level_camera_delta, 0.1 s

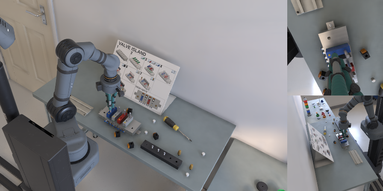R -93 1123 1065, 0 100 0, 11 0 99, 8. Base. Camera 2087, 5 69 72, 100 -7 0

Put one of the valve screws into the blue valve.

R500505500500500500497 B500500500
